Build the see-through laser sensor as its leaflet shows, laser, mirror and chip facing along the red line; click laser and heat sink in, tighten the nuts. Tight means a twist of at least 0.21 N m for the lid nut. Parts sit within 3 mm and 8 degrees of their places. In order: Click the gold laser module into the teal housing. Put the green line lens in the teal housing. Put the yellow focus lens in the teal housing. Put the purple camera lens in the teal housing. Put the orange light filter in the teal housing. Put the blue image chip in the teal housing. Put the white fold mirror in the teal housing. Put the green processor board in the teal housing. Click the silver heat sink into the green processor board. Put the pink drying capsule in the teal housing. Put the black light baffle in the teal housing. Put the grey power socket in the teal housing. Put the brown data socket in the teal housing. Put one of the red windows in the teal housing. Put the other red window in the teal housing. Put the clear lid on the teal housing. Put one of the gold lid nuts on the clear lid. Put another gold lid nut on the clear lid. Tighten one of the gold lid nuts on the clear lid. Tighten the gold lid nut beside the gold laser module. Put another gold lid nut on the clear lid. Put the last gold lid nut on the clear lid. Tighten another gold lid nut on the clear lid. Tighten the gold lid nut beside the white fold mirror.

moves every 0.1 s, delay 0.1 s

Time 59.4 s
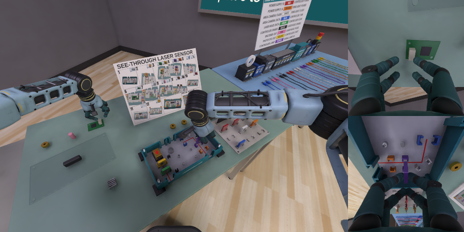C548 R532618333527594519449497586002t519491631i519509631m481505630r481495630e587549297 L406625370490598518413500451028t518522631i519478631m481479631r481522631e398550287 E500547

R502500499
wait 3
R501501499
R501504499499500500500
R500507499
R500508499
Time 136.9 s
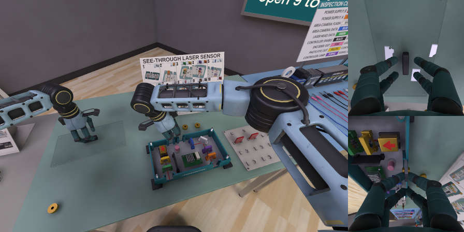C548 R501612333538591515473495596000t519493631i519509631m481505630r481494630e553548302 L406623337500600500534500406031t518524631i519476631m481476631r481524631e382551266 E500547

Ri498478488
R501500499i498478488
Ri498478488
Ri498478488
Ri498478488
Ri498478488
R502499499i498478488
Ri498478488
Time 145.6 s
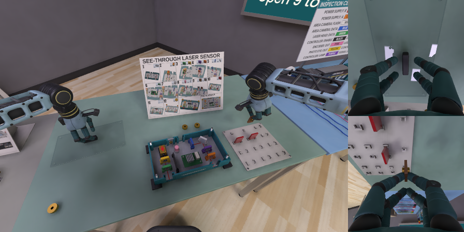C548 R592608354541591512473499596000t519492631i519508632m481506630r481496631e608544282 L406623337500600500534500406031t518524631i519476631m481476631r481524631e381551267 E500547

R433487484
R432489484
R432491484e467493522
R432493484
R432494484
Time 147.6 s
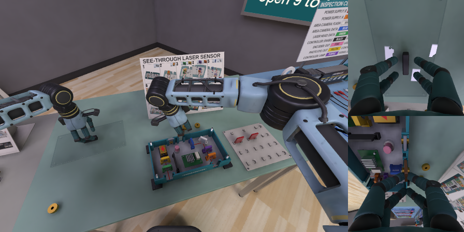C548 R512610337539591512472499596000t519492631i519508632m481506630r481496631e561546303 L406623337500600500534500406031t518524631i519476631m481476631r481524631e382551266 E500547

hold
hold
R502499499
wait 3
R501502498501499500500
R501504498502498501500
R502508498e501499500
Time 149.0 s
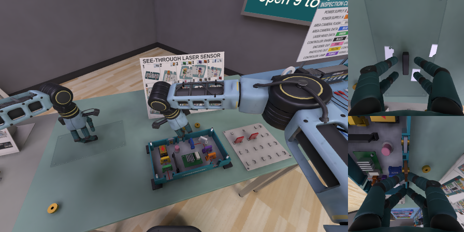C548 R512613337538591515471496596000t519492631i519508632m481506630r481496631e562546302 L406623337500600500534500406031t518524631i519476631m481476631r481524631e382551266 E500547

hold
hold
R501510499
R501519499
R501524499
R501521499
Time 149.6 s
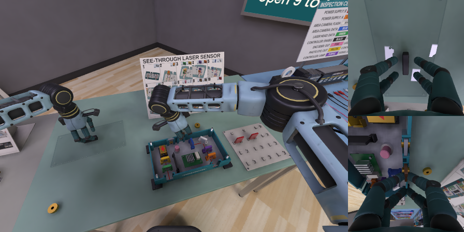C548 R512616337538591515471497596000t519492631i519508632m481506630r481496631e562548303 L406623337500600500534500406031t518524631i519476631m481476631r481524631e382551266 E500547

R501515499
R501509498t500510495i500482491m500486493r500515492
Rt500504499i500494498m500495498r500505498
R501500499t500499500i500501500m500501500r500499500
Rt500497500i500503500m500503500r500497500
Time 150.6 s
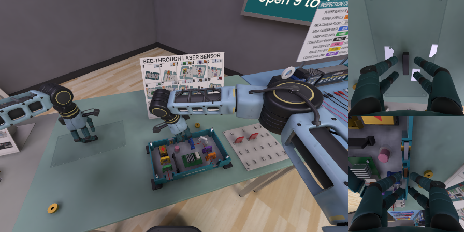C548 R513618337538591515471496596015t519484631i519516632m481513631r481486631e562550303 L406623337500600500534500406031t518524631i519476631m481476631r481524631e382551266 E500547

R543476498497500498500t500499500e533484496
R557482498498501499500e546485492
R568488498e555488487
R573492498499502499500e559493482
R575496498500502498500e557495478
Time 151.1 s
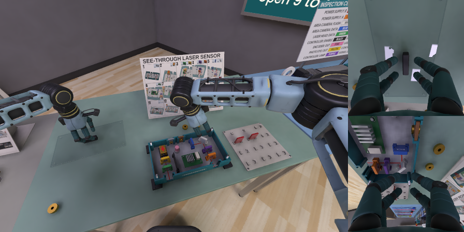C548 R532609336539591512471499596018t519483631i519517631m481517631r481483631e577543300 L406623337500600500534500406031t518524631i519476631m481476631r481524631e382551266 E500547

R575500497e553497475
R574503497500501498500
R573506497500501498500
R567510498500501498500
R558513498
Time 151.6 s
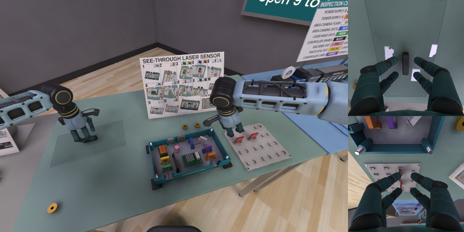C548 R561610336541591512473499596018t519483631i519517631m481517631r481483631e600542289 L406623337500600500534500406031t518524631i519476631m481476631r481524631e382551266 E500547

R544516498
R531517498
R518513498
R509508499
hold
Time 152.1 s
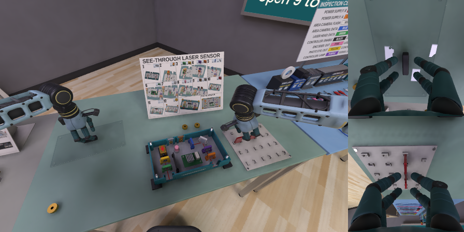C548 R577616336542590512473500596018t519483631i519517631m481517631r481483631e610545281 L406623337500600500534500406031t518524631i519476631m481476631r481524631e381551267 E500547

R501500499
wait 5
R499500499
hold
hold
hold
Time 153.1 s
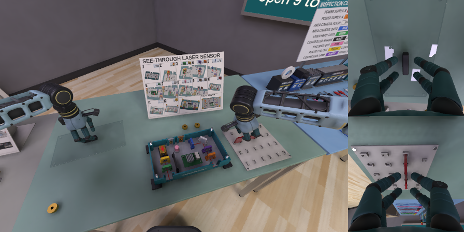C548 R577616336542590512473500596018t519483631i519517631m481517631r481483631e610546281 L406623337500600500534500406031t518524631i519476631m481476631r481524631e381551267 E500547

hold
R501506499
R501512499t500506500i500495500m500496500r500505500e496500504
R501516498e495503505
R501514499t500506500i500495500m500496500r500505500
R501509498t500506500i500495500m500496500r500505500
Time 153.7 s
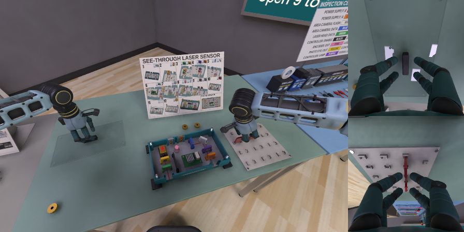C548 R577619336542590512473500596011t519487631i519514631m481514631r481486631e609546282 L406623337500600500534500406031t518524631i519476631m481476631r481524631e381551267 E500547

Rt500506500i500495500m500496500r500505500
Rt500506499i500495500m500496500r500505500
R500500499t500501499i500500499m500496500r500505500
Rt500500499i500500499m500496500r500504500
Rm500496500
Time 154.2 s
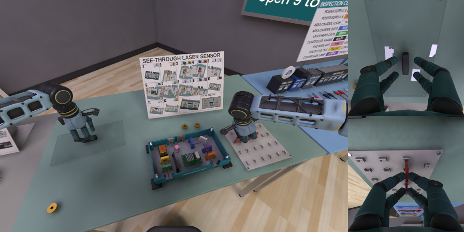C547 R577621336542590512473500596003t519492632i519512632m481509631r481493631e609546282 L406623338500600500534500406031t518524631i519476631m481476631r481524631e381551267 E500547

Rt500504498i500494498m500497498r500504498
R501499499t500509497i500486495m500489495r500512494
R501496499t500514494i500479490m500482490r500519489
R501492499t500514493i500479489m500481489r500520488
Ri500479489
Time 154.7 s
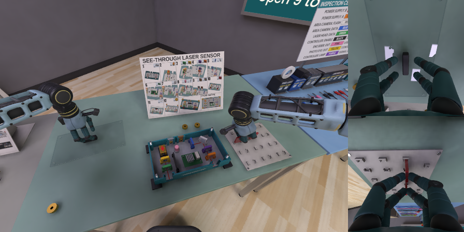C548 R577621336542590512473500596001t519493631i519510631m481507631r481495631e609546282 L406623337500600500534500406031t518524631i519476631m481476631r481524631e381551266 E500547

R500495499r500519489
Rm500482490
hold
hold
R495488496
R488476492
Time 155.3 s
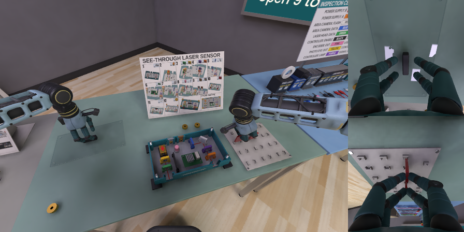C548 R577619336542590512473500596000t519494631i519510631m481506630r481496630e609546282 L406623337500600500534500406031t518524631i519476631m481476631r481524631e381551266 E500547

R475468485
R463467479
R453471474
R447475471e475487520
R443480469e470488523
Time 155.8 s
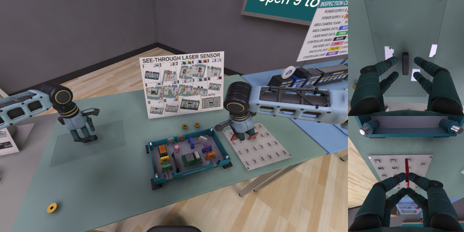C547 R566609330542590512473499596000t519494631i519510631m481506630r481496630e607542284 L406623338500600500534500406031t518524631i519476631m481476631r481524631e381551267 E500547

R441484468e464489525
R440487466e459490525
R440489466e453483523
R440491466e449483521
R440493466499501501500e446487519
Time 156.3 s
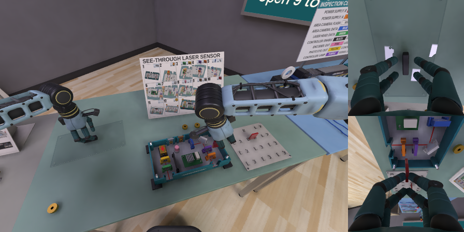C548 R542602317542590512473499596000t519494631i519510631m481506630r481496630e592537293 L406623337500600500534500406031t518524631i519476631m481476631r481524631e382551267 E500547

R440496466e443488516
R440498466e440486511
R441502467e438491508
R443506467e439498505
R449512471e446508504
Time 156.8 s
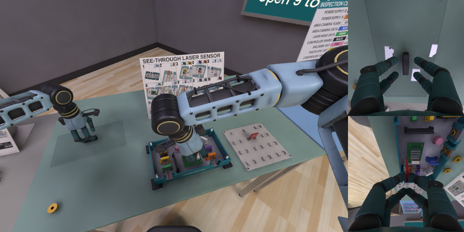C548 R518600304542590512474500596000t519494630i519510631m481506630r481496630e569531299 L406623337500600500534500406031t518524631i519476631m481476631r481524631e382551267 E500547

R458517475e455512502
R470521482502500502500
R481522488503500502500
R491517493503500502500
hold
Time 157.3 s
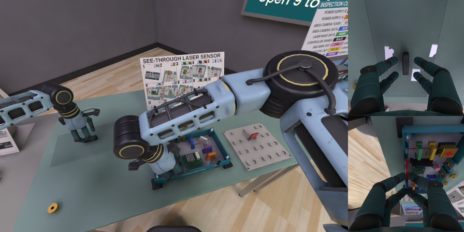C548 R502606296542590512474499597000t519494630i519510631m481506630r481496630e551535300 L406623338500600500534500406031t518524631i519476631m481476631r481524631e382551267 E500547

hold
hold
hold
R501502499501498502500
R501505499501497503500
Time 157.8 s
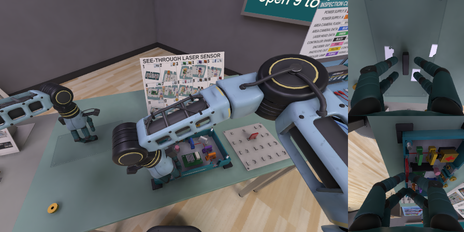C547 R501609295541590514474497596000t519494630i519510631m481506630r481496630e550536300 L406623338500600500534500406031t518524631i519476631m481476631r481524631e382551267 E500547

R501509499
R501510499
R501508499
hold
hold
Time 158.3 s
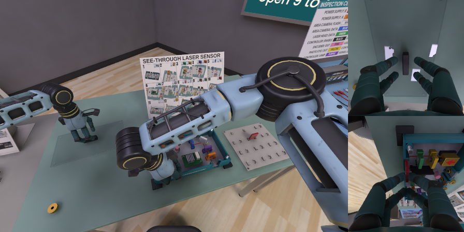C548 R501613295538591516472496596000t519494630i519510631m481506630r481496630e550537301 L406623338500600500534500406031t518524631i519476631m481476631r481524631e382551267 E500547

hold
hold
R501510499
R501519499
R501524499
R501521499
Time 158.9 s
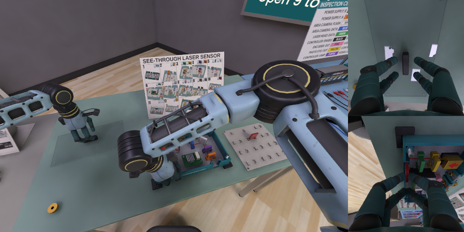C547 R501617295538591516472496596000t519494630i519510631m481506630r481496630e550538301 L406623338500600500534500406031t518524631i519476631m481476631r481524631e382551267 E500547

R501515499
R501509499t500509496i500483492m500486493r500515492
Rt500503499i500494498m500495498r500505498
R501500499501500500500t500499500i500501500m500501500r500499500
Rt500497500i500503500m500503500r500497500
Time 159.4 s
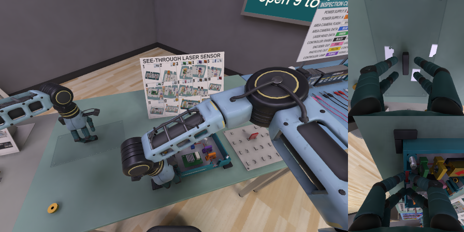C547 R501622295538591516472496596001t519493631i519511631m481507631r481495631e548542301 L406623338500600500534500406031t518524631i519476631m481476631r481524631e382551267 E500547

R501497499t500495500i500505500m500505500r500495500
R501487499t500493500i500506500m500505500r500493500
R502477500t500494500m500505500r500492500
R510472504497500499500t500495500i500502500m500505500r500493500
R520473509495500499500m500504500r500495500e524485500
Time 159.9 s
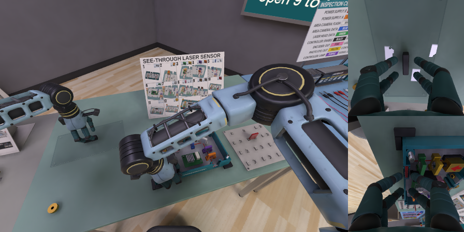C548 R501617295538591516471495596016t519485631i519518631m481513631r481487631e549540301 L406623338500600500534500406031t518524631i519476631m481476631r481524631e382551267 E500547

R536478516e538486500
R547483521497501499500e548486498
R557489525e555489495
R561492527e557490491
R562495528
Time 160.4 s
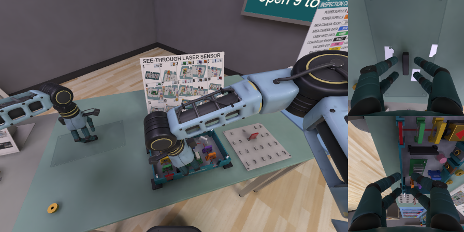C548 R514610302539591512472500596018t519483631i519518631m481517631r481483631e565534300 L406623338500600500534500406031t518524631i519476631m481476631r481524631e382551267 E500547

R563496529
R563498529501500498500
R564499529
R564499529501501498500
R564500529e543502475
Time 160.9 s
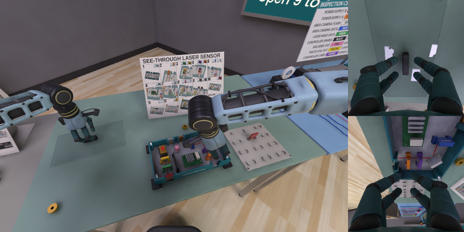C548 R542608315540591512472500596018t519483631i519518631m481517631r481483631e589533294 L406623337500600500534500406031t518524631i519476631m481476631r481524631e382551267 E500547

R564501529e539502474
R564502529
R564503529
R563503529501500498500
R563505529
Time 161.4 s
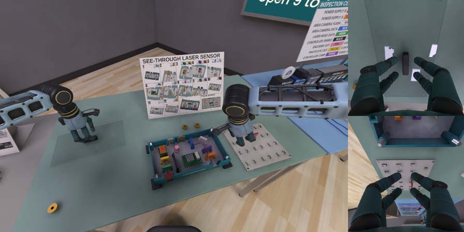C548 R565609326540591511473500596018t519483631i519518631m481517631r481483631e605535283 L406623338500600500534500406031t518524631i519476631m481476631r481524631e382551267 E500547

R561507528
R555509525
R548511521
R537514516501501499500
R526516511
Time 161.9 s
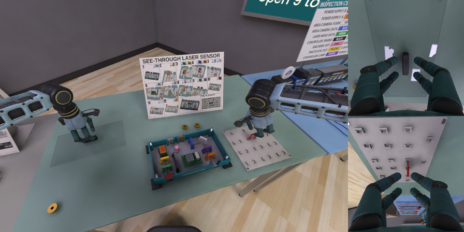C548 R588612337541590511473500596018t519483631i519518631m481517631r481483631e613539276 L406623337500600500534500406031t518524631i519476631m481476631r481524631e381551267 E500547

R515512506
hold
R503502500
hold
hold
hold
